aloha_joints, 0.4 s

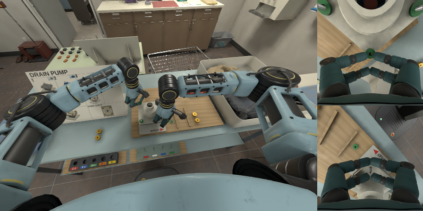R joints 84 37 -93 120 82 -86 -51, 368 -80 110, 0 0 -100, -71 71 0, 0, tips 19 -5 109, 19 6 109, -19 9 107, -19 -9 107. L joints 75 21 -80 84 75 -93 17, 500 52 107, 0 0 -100, -71 71 0, 9, tips 19 13 108, 19 -12 108, -19 -7 108, -19 6 108. Torso joints 713. Base. Head -9 54. Camera 126 -11 582, 57 -9 -82, -15 -99 0
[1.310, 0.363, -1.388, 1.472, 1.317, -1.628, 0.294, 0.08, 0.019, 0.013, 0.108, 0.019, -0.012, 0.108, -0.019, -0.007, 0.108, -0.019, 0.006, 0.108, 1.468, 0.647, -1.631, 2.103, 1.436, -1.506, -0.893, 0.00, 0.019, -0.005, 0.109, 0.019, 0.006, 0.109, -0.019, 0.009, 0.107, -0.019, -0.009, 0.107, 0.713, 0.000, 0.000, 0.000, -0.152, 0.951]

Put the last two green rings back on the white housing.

[1.299, 0.361, -1.396, 1.466, 1.306, -1.615, 0.290, 0.00, 0.019, 0.011, 0.107, 0.019, -0.009, 0.105, -0.019, -0.004, 0.106, -0.019, 0.004, 0.106, 1.469, 0.647, -1.631, 2.103, 1.436, -1.506, -0.893, 0.00, 0.019, -0.003, 0.107, 0.019, 0.002, 0.106, -0.019, 0.010, 0.107, -0.019, -0.009, 0.107, 0.713, 0.000, 0.000, 0.000, -0.152, 0.950]
